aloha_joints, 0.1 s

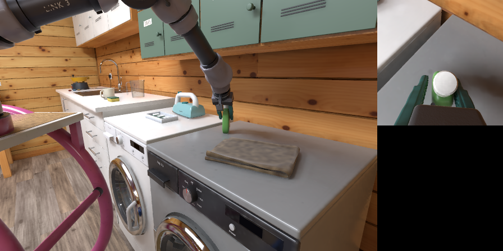R joints -17 66 31 75 0 20 -61, 834 446 73, 15 61 -78, 97 -24 0, 38. Camera 792 -479 284, -13 96 -26, 99 13 -3
[-0.295, 1.146, 0.545, 1.304, -0.005, 0.341, -1.070, 0.48]

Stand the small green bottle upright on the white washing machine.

[-0.292, 1.148, 0.548, 1.303, -0.005, 0.343, -1.072, 0.45]
